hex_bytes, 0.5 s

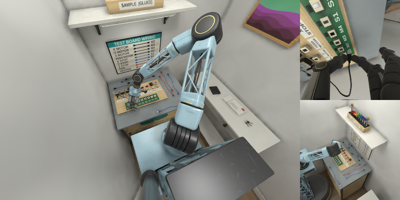R -163 788 492, -30 93 -21, 3 -21 -98, 9, tips 0 -19 175, 30 94 176, 0 13 177, -30 94 177. Base. Camera 899, 0 84 54, 100 0 0

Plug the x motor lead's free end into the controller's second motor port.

7CC70085E7D450D595FFF800800800800800800800800800800800800800800800
